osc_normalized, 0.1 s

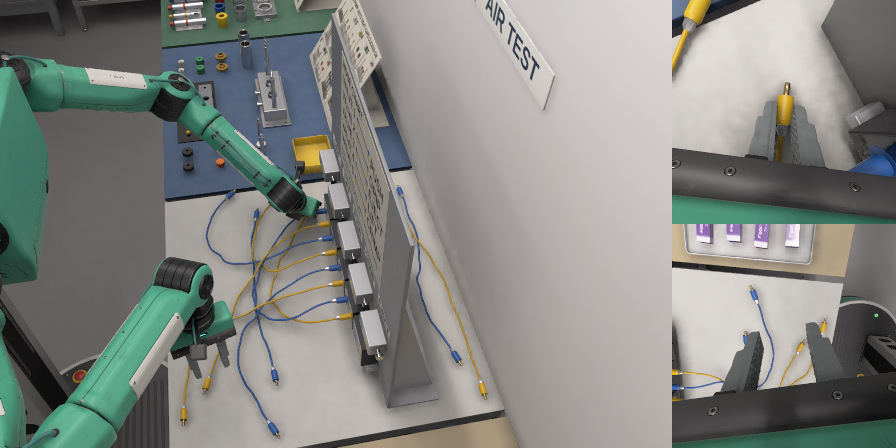R 433 -349 333, 5 -16 -99, -97 -25 -1, 40. L 704 270 16, 34 46 -82, 80 -60 0, 14. Base. Camera 540 -935 1355, 13 64 -76, 98 -19 0

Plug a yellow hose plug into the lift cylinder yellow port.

[0.000, 0.000, 0.000, 0.000, 0.000, 0.000, 0.27, -0.021, 0.004, 0.031, 0.000, 0.000, 0.000, 1.00, 0.000, 0.000, 0.000]
